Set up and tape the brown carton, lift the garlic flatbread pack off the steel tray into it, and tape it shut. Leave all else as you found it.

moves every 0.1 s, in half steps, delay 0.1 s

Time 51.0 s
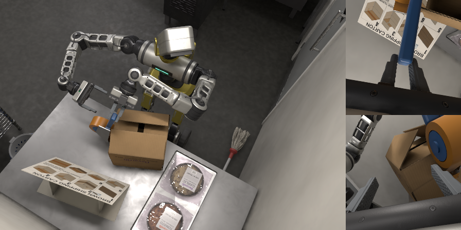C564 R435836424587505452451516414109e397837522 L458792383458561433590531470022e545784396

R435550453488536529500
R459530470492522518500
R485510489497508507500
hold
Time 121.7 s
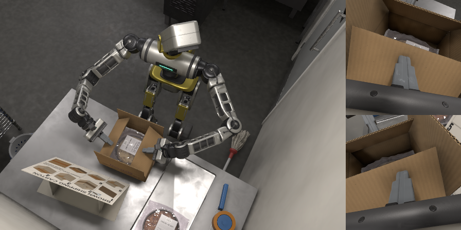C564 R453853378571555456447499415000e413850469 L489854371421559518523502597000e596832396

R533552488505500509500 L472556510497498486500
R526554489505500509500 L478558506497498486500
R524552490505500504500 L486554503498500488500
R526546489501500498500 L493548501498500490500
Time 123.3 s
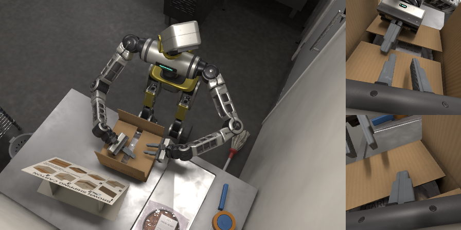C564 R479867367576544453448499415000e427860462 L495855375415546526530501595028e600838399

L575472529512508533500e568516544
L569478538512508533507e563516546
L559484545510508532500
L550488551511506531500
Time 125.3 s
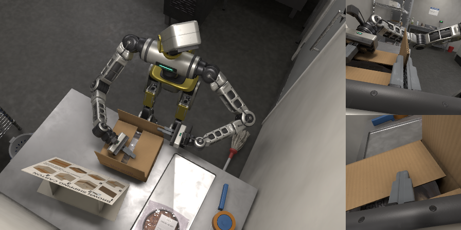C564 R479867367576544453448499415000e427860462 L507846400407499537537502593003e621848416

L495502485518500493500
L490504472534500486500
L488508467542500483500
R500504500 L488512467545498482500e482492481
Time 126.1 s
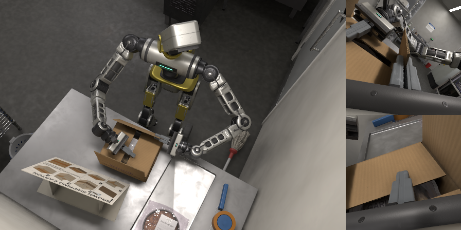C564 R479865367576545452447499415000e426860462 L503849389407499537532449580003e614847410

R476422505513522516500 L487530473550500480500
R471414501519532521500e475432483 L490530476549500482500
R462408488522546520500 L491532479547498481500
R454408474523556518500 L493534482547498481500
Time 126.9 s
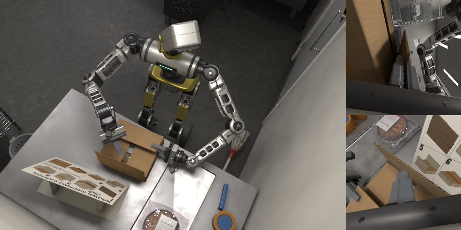C564 R465831357530571437410501457000e423829451 L500861380407499537513406532003e606848405

R516532422499502502500
R519556456 L500502500
R519558491496500498500
R523548516
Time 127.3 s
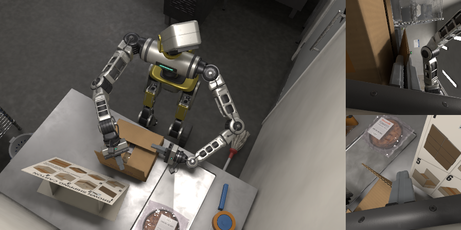C564 R468839343528572437409500459000e436825443 L500861380407499537513406531003e606848405

R525528539494498498500
R528514553494496498500
R527518559495496496500
R530522558495494496500
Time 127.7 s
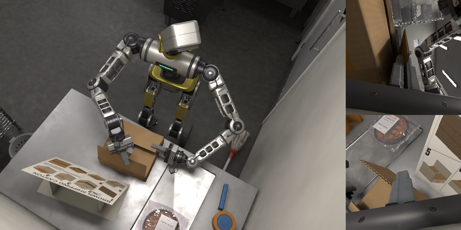C564 R473843352530569434409500458000e430833447 L500861380407499537513406531003e606848405

R528528553495494496500
R526530546493496497500
R524534541493496495500e486544529
R525536534495494496500
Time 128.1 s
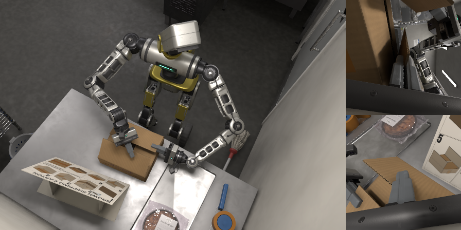C564 R478849363533564431410499456000e423841455 L500861380407499537513406531003e606848405

R523532529493494495500
R522526525492496494518
R522510525488500493500
R524492525485502489540
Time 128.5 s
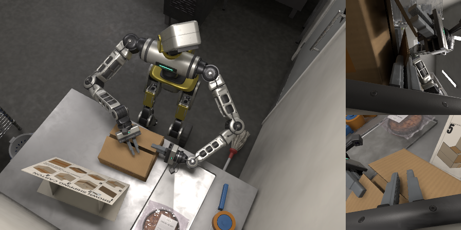C564 R482855368537558427411499454017e421850460 L500861380407499537513406530003e606848405

R523488533488502493540
R517494537496502498518
R511508526
R505520513 L499500497502498501516
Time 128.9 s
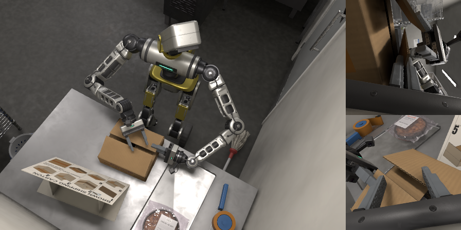C564 R486853375537551423410499456066e420854465 L500861381407499537513406531003e606848405

R502522505
R502520501 L498498499502498501521
L500492500
L503486499
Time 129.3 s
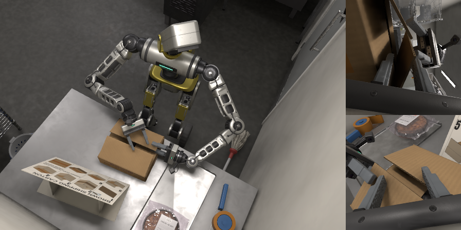C564 R487855377538551423410500456066e420856466 L499860380407499536513405530036e606849405

L514486493
L529494488
R499510497 L547500481
L556500476498500499500e523482507
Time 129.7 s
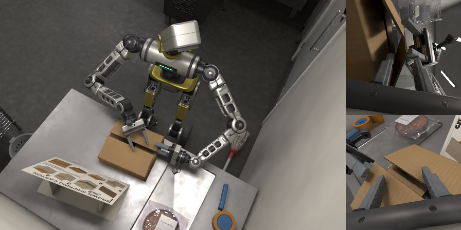C564 R487856377538551423410500456066e420856466 L504858379407499536513405530036e608847406

R500518496499500497500 L547496481485502494500
R502530494497500497496 L532490490471504488500
R504536495494500498500 L522488494462506482500
R504534495494500498500 L518484494457506480500
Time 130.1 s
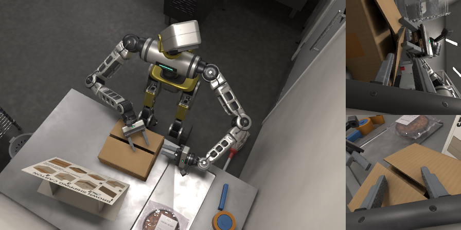C564 R487859376539548421410500456062e420858468 L514857375408510537507410544036e613842407

R502534494496500498500 L516482494454506481500
R502534496496500498500 L516484494456506481500
R502528496 L509490495473504487500
R499518497
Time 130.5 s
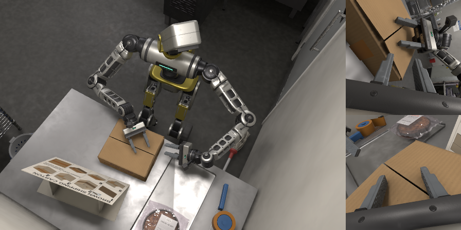C564 R489864376541543419411500455062e421863471 L517853374413535533498429570036e616834407

R499512497502502501500
R498510499 L500502500
hold
L504500495498498499504
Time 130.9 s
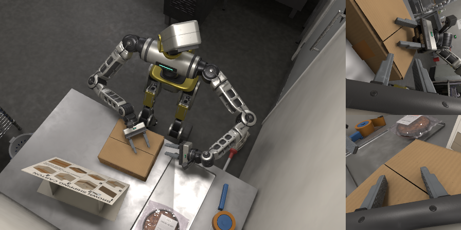C564 R489864376540543419410500456062e422864472 L517853374413537533497429571036e616833407

L533506468493486491500
L568510435487470479504
L588512420483462473500
L590512416483462473505
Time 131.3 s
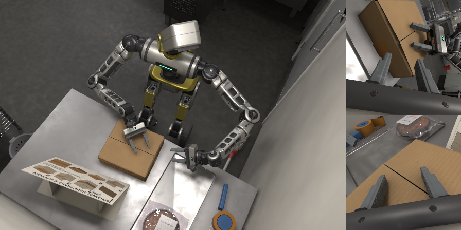C564 R489864376540543419410500456062e421864472 L527855365414547517479436574044e620830410

L590514416483462473500
L591512417484462471505
L593510418484462471500
L593512418483460473504
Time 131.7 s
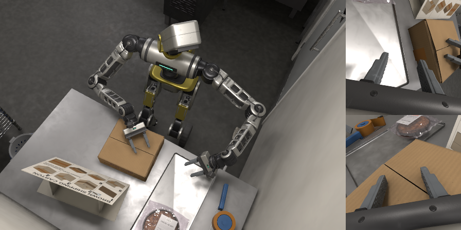C564 R489864376540543419410500456062e421864472 L548857347425565486446453570054e627826415

L595512419483460473500
L595510419484462471500
L594508420484462471500e501488498
L596508421483462473503e496488494
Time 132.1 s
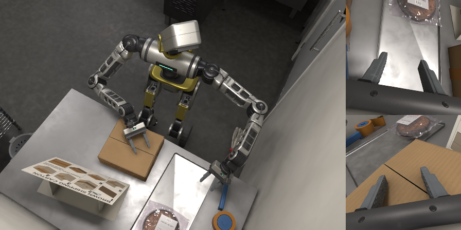C564 R489864376540543419410500456062e421864472 L569859329448575458420475554058e628824417

L599506420483462473500
L593506424483462473500
L557504452488476482500
L518500484
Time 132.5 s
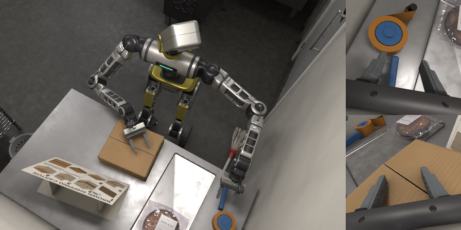C564 R489864376540543419410500456062e421864472 L590861313477576439405497532061e626822415

hold
L498502499
L498506499500500500497
L496534498500498500500
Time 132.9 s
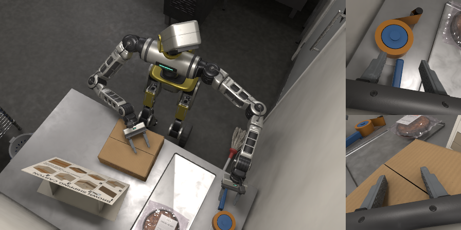C564 R489864376540543419410500456062e421864472 L590861312479575438405499531061e626822414

L493568495500496500500
L492584494502496501500
L493580495500496500495
L494570498
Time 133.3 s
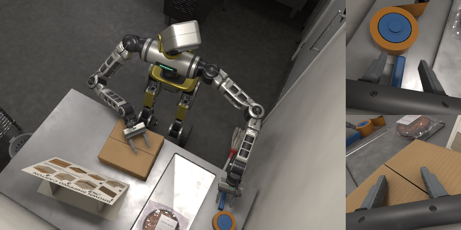C564 R489864376540543419410500456062e421864472 L589875311481576438404498528053e625826413

L496560498500498500492
L499544497
L500532500
L500518500
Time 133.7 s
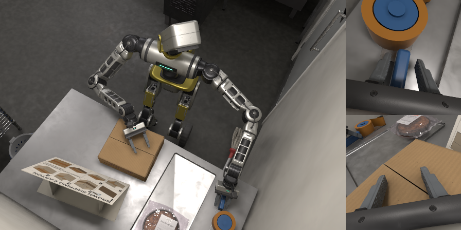C564 R489864376540543419410500456062e421864472 L588886311481575437404499527045e623829412

L500508500
hold
L500500500500500500477
hold
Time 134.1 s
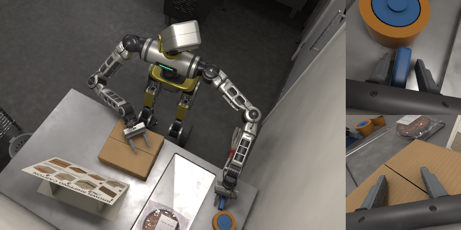C564 R489864376540543419410500456062e421864472 L588888311481575437404499527045e622830411

hold
L498500499500500500497
hold
hold
